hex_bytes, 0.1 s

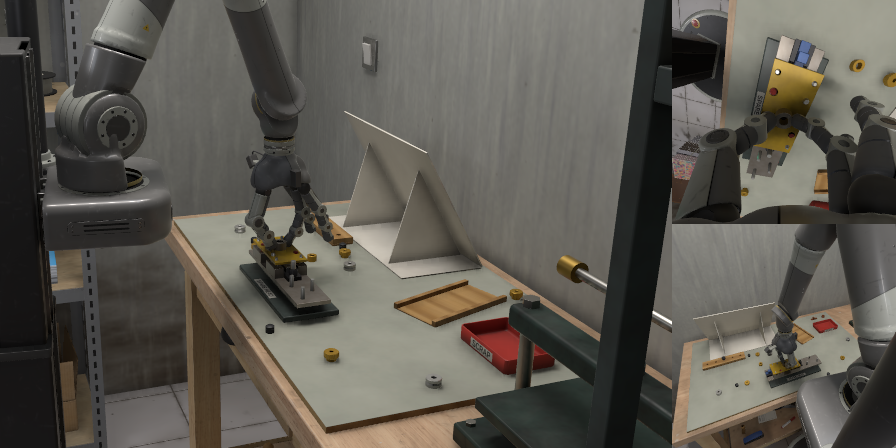R -95 597 1682, 1 100 1, 80 -2 60, 18, tips 0 -22 175, 30 95 176, 0 19 177, -30 96 176. Base. Camera 707, 1 32 95, 100 -3 0

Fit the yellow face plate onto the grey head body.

8037FA806800800800FAA800800800800800800800800800800800800800800800
